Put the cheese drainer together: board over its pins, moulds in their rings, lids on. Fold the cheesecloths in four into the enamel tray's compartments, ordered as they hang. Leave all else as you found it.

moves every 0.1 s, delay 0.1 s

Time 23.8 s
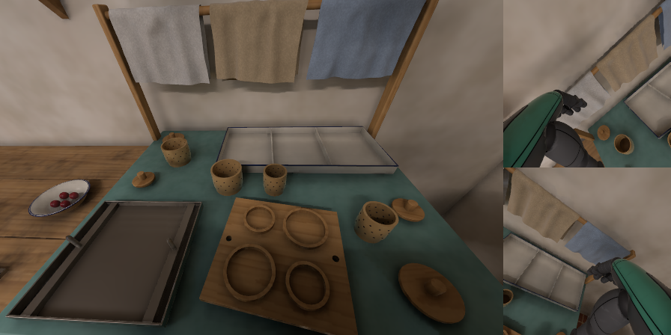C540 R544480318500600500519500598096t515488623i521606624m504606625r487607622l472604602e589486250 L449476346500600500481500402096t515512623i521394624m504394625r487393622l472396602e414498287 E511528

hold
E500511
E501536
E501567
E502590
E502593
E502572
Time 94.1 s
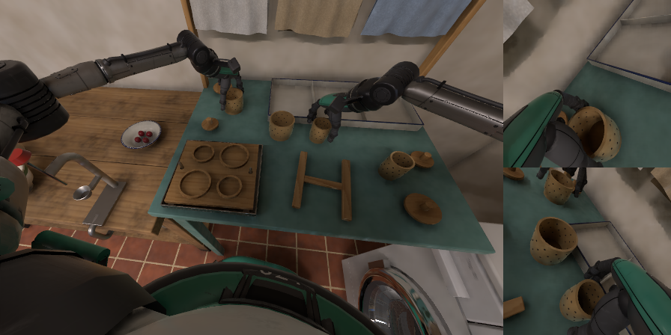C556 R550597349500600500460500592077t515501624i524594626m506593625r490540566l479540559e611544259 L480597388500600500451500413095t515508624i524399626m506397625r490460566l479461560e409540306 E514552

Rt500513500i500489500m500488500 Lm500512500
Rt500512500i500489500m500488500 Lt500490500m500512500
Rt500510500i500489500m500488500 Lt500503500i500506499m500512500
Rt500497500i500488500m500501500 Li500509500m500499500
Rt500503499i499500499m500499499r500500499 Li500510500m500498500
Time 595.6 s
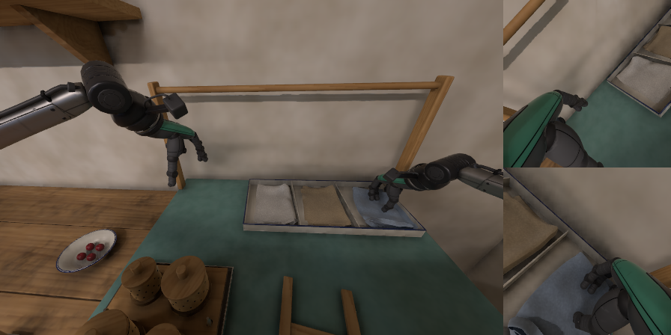C531 R599601357501600502498498600036t515521624i523572626m506572625r490541566l479539559e615546249 L460556343501600500466500406096t515512623i524394624m507394625r490460566l479461559e383534275 E513524

R500504500
R500504500
R500504499
R500500500
hold
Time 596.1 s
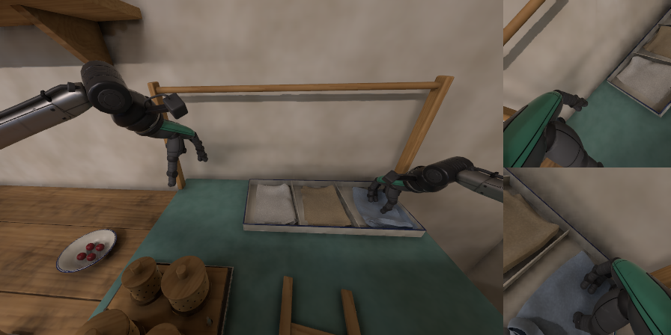C531 R599603357500600502498498600036t515521624i523572626m506572625r490541566l479539559e615547249 L460556343501600500466500406096t515512623i524394624m507394625r490460566l479461559e383534275 E513524

R500500500
hold
hold
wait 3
R498501500
R497501500t501500500
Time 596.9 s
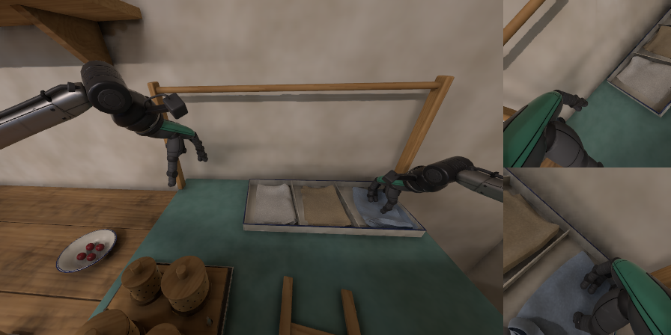C531 R599603357500600502498498600036t515521624i523572626m506572625r490541566l479539559e615547249 L460556343501600500466500406096t515512623i524394624m507394625r490460566l479461559e383534275 E513524

R496501500
R496501500
R496501500
R496501500
R496501500t501499501
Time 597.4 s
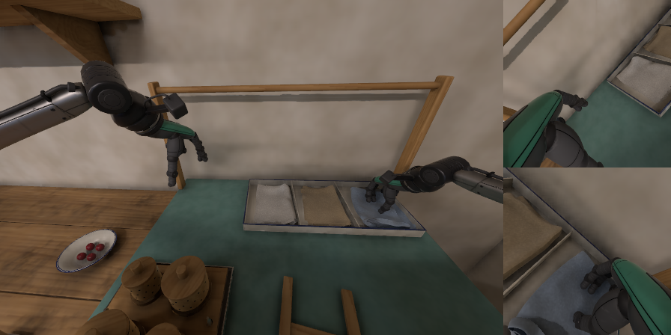C531 R598603357500600502498498600035t515522624i523572626m506572625r490541566l479539559e615547250 L460556343501600500466500406096t515512623i524394624m507394625r490460566l479461559e383534275 E513524

R496501500
R496501500
hold
hold
Rt502499500
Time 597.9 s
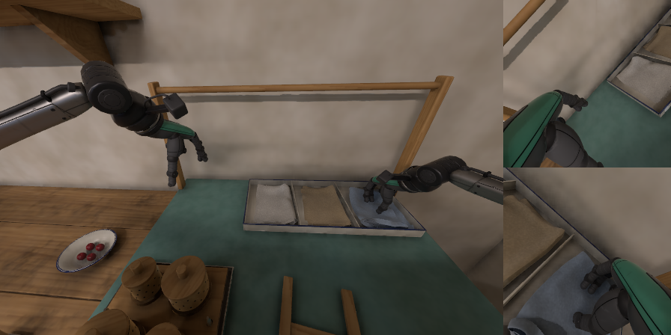C531 R596603357500600502498498600036t515521625i523572626m506572625r490541566l479539559e615547250 L460556343501600500466500406096t515512623i524394624m507394625r490460566l479461559e383534275 E513524

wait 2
R500500500
hold
R499499501t501500500
R499497501
R499493500t500500499
R500490500
R500489500t499500500
R500489500
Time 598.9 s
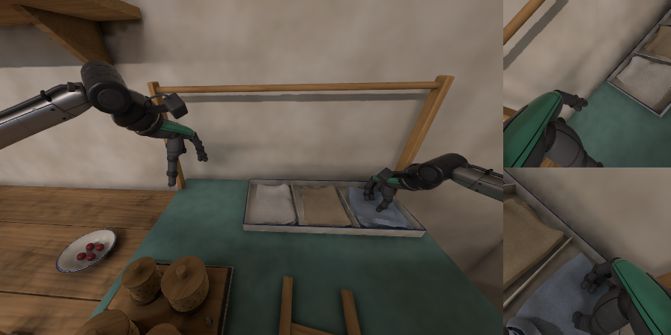C531 R596601357500600502498498600036t516521624i523572626m506572625r490541566l479539559e615546250 L460556343501600500466500406096t515512623i524394624m507394625r490460566l479461559e383534275 E513524

R500491500
R500493500
R500496500
hold
hold
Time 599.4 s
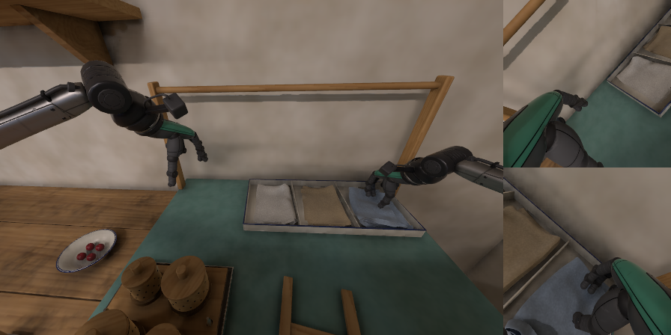C531 R596597358500600502498498600036t515521625i523572626m506572625r490541566l479539559e615545250 L460556343501600500466500406096t515512623i524394624m507394625r490460566l479461559e383534275 E513524

hold
R500498499500500499500t500495500i500506500m500506501
R500497499t500489500i500511500m500511501
R499492498t500484500i500516500m500516500
R498487497t500482500i500517500m500517500
R494478496t500482500i500518500m500518500
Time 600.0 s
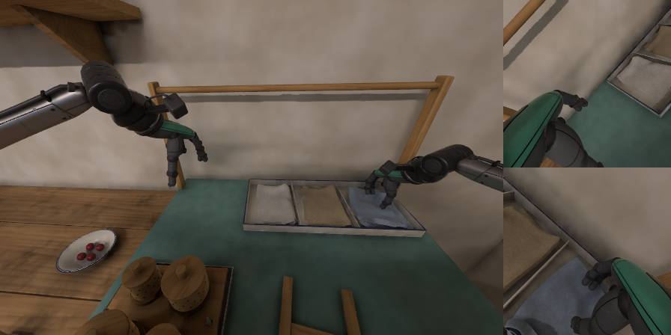C531 R596596357501600502498498600050t515514625i524579626m507580626r490541566l479539559e615545250 L460556343501600500466500406096t515512623i524394624m507394625r490460566l479461559e383534275 E513524

R490473494499500500500t500482499i500517499m500518500
R485469490498499500500t500488498i500512498m500513499
R481468487497498501500
R477468485496497501500e501485499
R475469484496497501500t500499500
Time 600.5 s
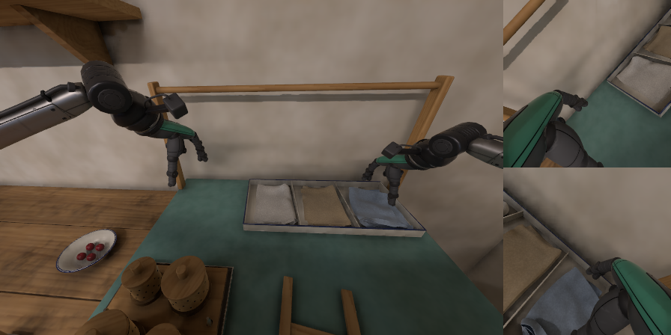C531 R590582353500600500497500600096t515489623i524605624m507606625r490541566l479539559e616541248 L460556343501600500466500406096t515512623i524394624m507394625r490460566l479461559e383534275 E513524

R474470483495496500500
R474470483495496501500
R473472482495496501500
R474474482495496501500
R475476483495496500500
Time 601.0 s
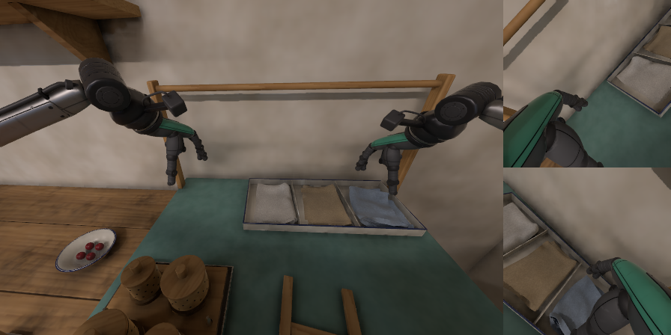C531 R577567344499600493491507599096t515488623i524606624m507606625r490541566l479539559e616534249 L460555343501600500466500406096t515512623i524394624m507394625r490460566l479461559e383534275 E513524

R477478484496496500500
R482483487497497500500
R487488490498498501500
R492493495498499501500
R496497498
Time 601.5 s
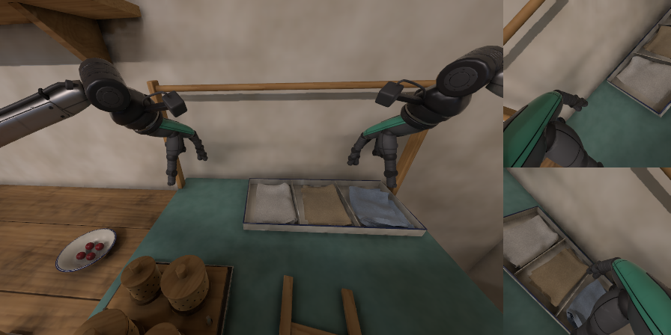C531 R567557337500599487485513598096t515488623i524606624m507606625r490541566l479539559e614530250 L460555343501600500466500406096t515512623i524394624m507394625r490460566l479461559e383534275 E513524

hold
hold
hold
E503509
E510532
E519562
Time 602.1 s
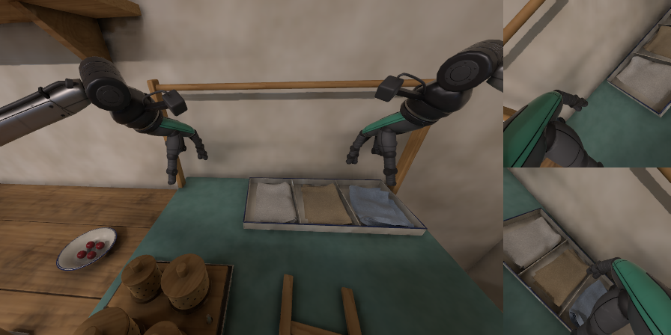C532 R566556336499599486485514598096t515488623i524606624m507606625r490541566l479539559e614529250 L460555343501600500465500406096t515512623i524394624m507394625r490460566l479461559e384534275 E513525

E526586
E527590
E521570
hold
hold
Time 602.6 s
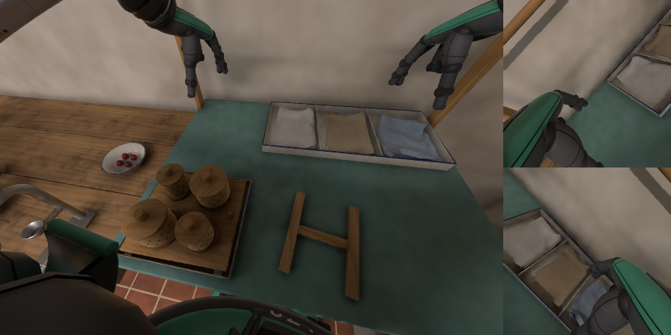C553 R578548332497599486496514599096t515488623i524606624m507606625r490541566l479539559e616521241 L474547350501600500455500411096t515512623i524394624m507394625r490460566l479461559e390525292 E519547

hold
hold
hold
hold
hold
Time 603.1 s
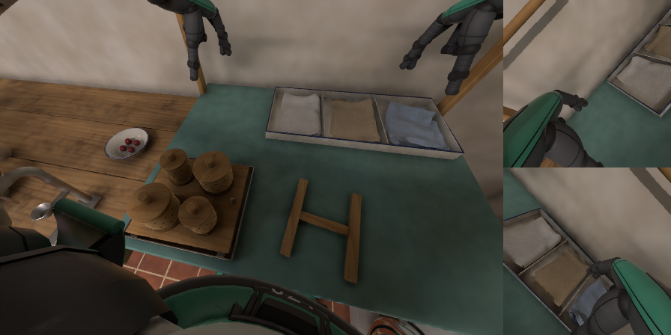C556 R580547332497599486497514599096t515488623i524606624m507606625r490541566l479539559e616520241 L475546351501600500454500411096t515512623i524394624m507394625r490460566l479461559e391525294 E520549

hold
hold
hold
hold
hold
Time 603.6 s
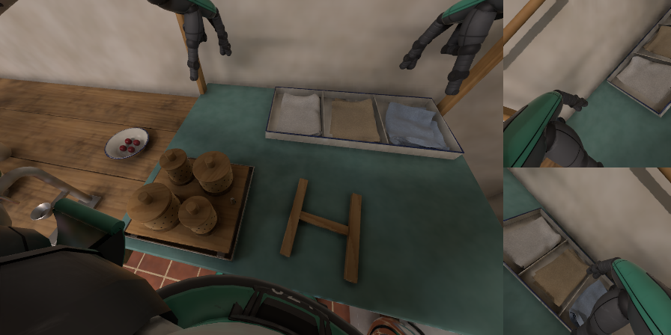C556 R580547332497599486497514599096t515488623i524606624m507606625r490541566l479539559e616520241 L475546351501600500454500411096t515512623i524394624m507394625r490460566l479461559e391525294 E520549

done
